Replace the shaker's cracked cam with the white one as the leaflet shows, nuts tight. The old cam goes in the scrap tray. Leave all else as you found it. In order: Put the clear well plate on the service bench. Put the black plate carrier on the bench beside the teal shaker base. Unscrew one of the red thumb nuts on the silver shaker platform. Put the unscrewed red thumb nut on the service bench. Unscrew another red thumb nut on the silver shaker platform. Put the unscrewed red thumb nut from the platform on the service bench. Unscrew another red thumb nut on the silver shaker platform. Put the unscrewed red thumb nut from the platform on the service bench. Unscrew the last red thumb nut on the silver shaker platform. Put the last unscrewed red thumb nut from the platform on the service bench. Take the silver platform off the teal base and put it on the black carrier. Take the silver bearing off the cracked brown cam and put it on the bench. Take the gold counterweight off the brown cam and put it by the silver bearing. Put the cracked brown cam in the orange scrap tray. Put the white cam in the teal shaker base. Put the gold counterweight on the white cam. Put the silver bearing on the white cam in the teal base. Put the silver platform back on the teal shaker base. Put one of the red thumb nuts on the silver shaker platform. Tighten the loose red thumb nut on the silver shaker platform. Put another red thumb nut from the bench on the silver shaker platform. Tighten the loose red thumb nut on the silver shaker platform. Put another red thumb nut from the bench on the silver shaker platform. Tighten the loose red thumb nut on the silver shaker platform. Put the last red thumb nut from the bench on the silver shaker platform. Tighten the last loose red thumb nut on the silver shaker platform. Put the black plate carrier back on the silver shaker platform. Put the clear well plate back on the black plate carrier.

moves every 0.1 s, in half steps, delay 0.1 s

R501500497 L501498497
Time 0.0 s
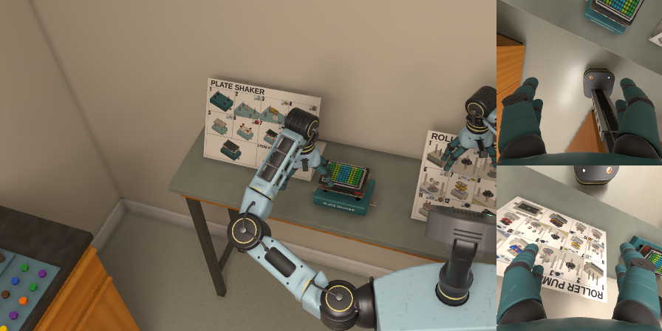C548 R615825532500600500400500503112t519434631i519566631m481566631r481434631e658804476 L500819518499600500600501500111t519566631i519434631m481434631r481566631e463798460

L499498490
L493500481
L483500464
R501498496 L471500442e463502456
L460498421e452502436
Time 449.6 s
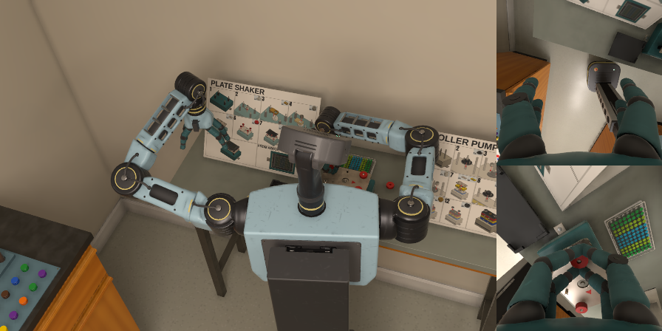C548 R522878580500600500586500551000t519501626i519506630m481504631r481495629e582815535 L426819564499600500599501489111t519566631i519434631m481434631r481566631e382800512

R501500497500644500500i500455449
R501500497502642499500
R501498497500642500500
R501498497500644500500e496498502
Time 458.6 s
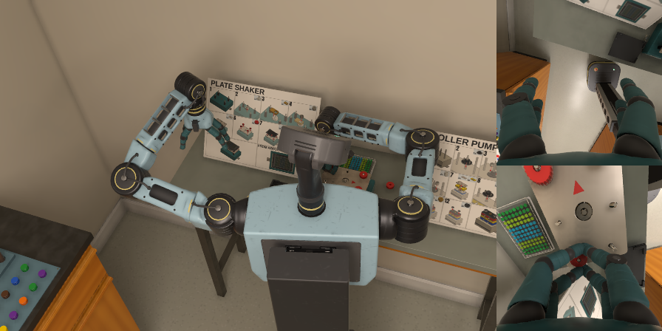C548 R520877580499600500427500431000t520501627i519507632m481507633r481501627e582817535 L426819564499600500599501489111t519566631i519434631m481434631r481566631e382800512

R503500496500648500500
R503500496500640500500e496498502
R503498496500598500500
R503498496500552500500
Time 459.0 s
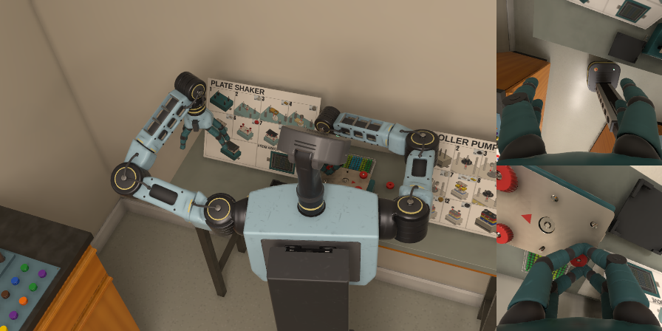C548 R520877581500600501401500510000t520501627i519507632m481507633r481501627e582818535 L426819564499600500599501489111t519566631i519434631m481434631r481566631e382800512

hold
R503500496501504502500
hold
hold
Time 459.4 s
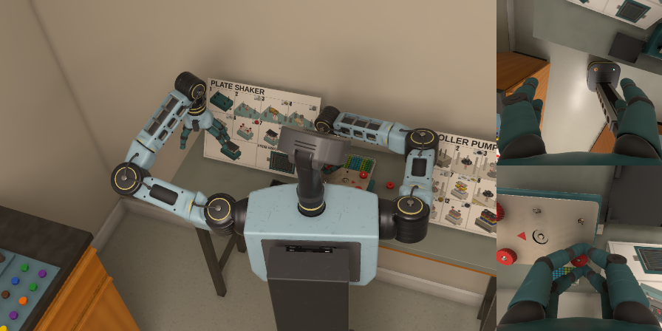C548 R520877581500600501406500533000t520501627i519507632m481507633r481501627e582817535 L426819564499600500599501489111t519566631i519434631m481434631r481566631e382800512

hold
R502500495500496500500t499527478i500453450m500453449r500538461
R502500495500490500500t499513491i500468475m500467474r500522483
R503500496500474500500t499494501i500495494m500494494r500497500
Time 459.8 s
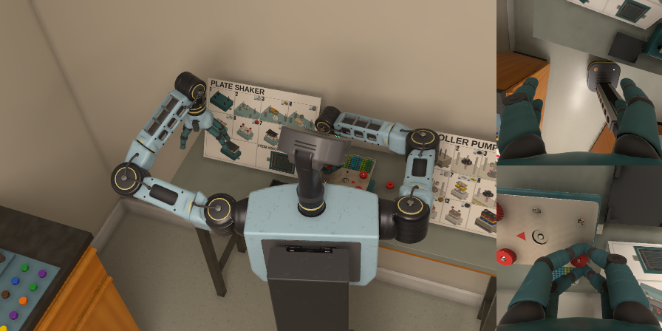C548 R520877581500600501405499532000t520501627i519507632m481507633r481501627e583817535 L426819564499600500599501489111t519566631i519434631m481434631r481566631e382800512

R503500496500452500500t499486504i500506499m500506499r500486504
R503500496500418500500m500505499
R503498496500386500500t499491503
R503498496500364500500r500491503
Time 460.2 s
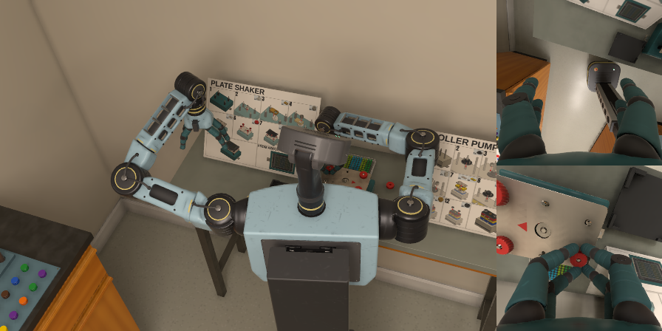C548 R520877581500600501400500508005t519490630i519511631m481512631r481493629e583817535 L426819564499600500599501489111t519566631i519434631m481434631r481566631e382800512

R501498497500356500500r500496501
R501500497500354500500r500499500
R501498497500354500500
R501498497500354500500
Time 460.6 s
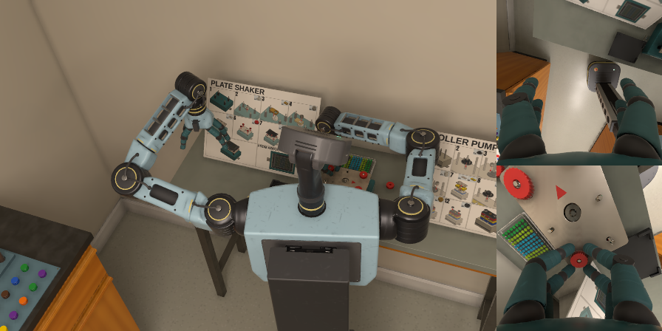C548 R520877580499600500433499426011t519486631i519513631m481514631r481486631e582816535 L426819564499600500599501489111t519566631i519434631m481434631r481566631e382800512

R501498497500354500500
R501500497500354500500
R502500499502354499500
R502498499502354499500
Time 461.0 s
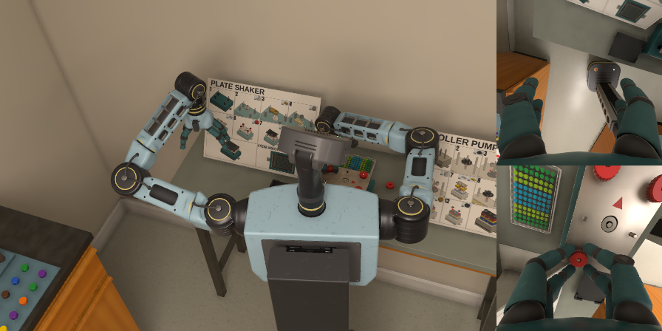C548 R520877579500600499512499401011t519486631i519513631m481514631r481486631e582816535 L426819564499600500599501489111t519566631i519434631m481434631r481566631e382800512

R502498499501354502500
R503498496500354500500
R503500496500354500500
R503498496500354500500
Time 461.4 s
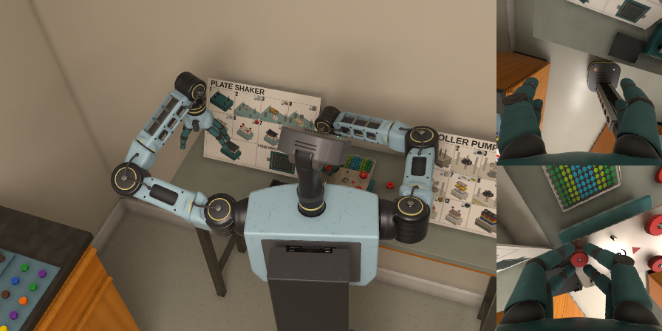C548 R521877579500600499577499436011t519486631i519513631m481514631r481486631e582815535 L426819564499600500599501489111t519566631i519434631m481434631r481566631e382800512

R501498497500354500500
R501498497500354500500
R501500497501354502500
R501500497500354500500
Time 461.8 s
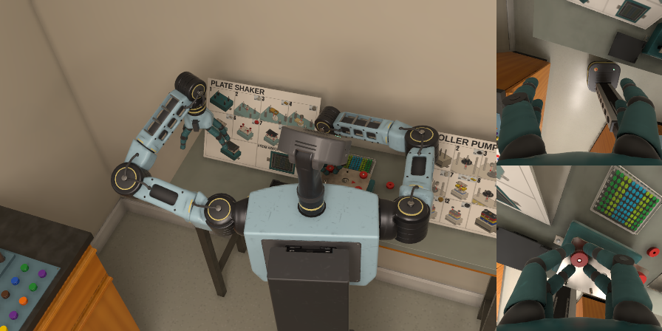C548 R521877580501600500599499516011t519486631i519513631m481514631r481486631e582815535 L426819564499600500599501489111t519566631i519434631m481434631r481566631e382800512

R503498496500354500500
R503498496500354500500
R504498498498354501500
R502500499498354501500
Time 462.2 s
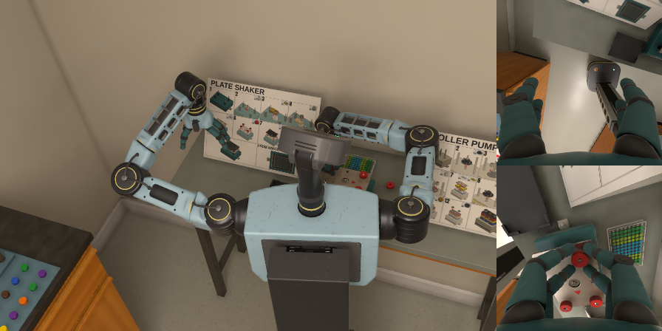C548 R521877580501600501543499590011t519486631i519513631m481514631r481486631e582814535 L426819564499600500599501489111t519566631i519434631m481434631r481566631e382800512

R502500499500354500500
R501500497500354500500
R503498496500360500500
R503498496500400500500
